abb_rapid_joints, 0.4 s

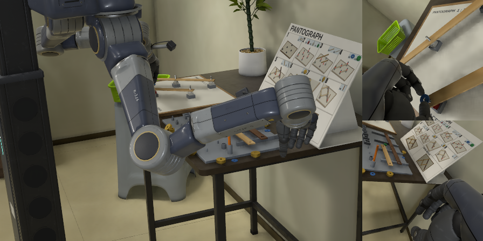R joints 90 51 -44 73 91 -109 -66, 354 -472 129, 6 30 -95, 70 66 26, 20, tips 15 30 124, 21 64 126, 4 64 125, -12 65 122, -28 67 109. L joints 83 65 -99 110 26 -88 81, 418 416 55, -5 5 -100, -61 -80 -1, 4, tips 17 -32 107, 19 -59 108, 6 -45 65, -10 -42 58, -21 -41 53. Torso joints 504. Base. Camera -366 -1489 629, 40 86 -33, 90 -44 -6
T_ROB_R: MoveAbsJ [89.7,51.0,-43.7,72.9,91.4,-108.7,-65.5], vmax, fine, tool0;
T_ROB_R: g_MoveTo 19.5;
T_ROB_R: Set_thumb [15.0,29.6,124.3];
T_ROB_R: Set_index [21.0,64.1,125.5];
T_ROB_R: Set_middle [4.0,64.3,125.5];
T_ROB_R: Set_ring [-12.4,64.8,121.8];
T_ROB_R: Set_little [-27.7,67.3,108.9];
T_ROB_L: MoveAbsJ [83.3,65.0,-99.3,110.1,25.5,-88.5,80.5], vmax, fine, tool0;
T_ROB_L: g_MoveTo 4.4;
T_ROB_L: Set_thumb [17.3,-32.3,107.3];
T_ROB_L: Set_index [18.5,-58.5,108.3];
T_ROB_L: Set_middle [6.4,-44.9,65.0];
T_ROB_L: Set_ring [-9.7,-42.3,58.2];
T_ROB_L: Set_little [-21.2,-40.9,52.8];
Set_torso [503.5];
Set_base [0.0,0.0,0.0];

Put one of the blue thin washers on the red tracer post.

T_ROB_R: Set_thumb [15.0,28.8,123.9];
T_ROB_R: Set_index [21.0,63.8,125.3];
T_ROB_R: Set_middle [4.1,65.0,125.1];
T_ROB_R: Set_ring [-12.5,65.3,121.8];
T_ROB_R: Set_little [-27.6,67.4,108.9];
T_ROB_L: MoveAbsJ [83.4,64.3,-100.0,109.6,24.7,-87.8,80.8], vmax, fine, tool0;
T_ROB_L: g_MoveTo 0.0;
T_ROB_L: Set_thumb [17.3,-36.2,105.1];
T_ROB_L: Set_index [19.4,-53.4,105.4];
T_ROB_L: Set_middle [6.4,-44.9,64.9];
T_ROB_L: Set_ring [-9.8,-41.7,58.9];
T_ROB_L: Set_little [-21.6,-40.9,53.3];
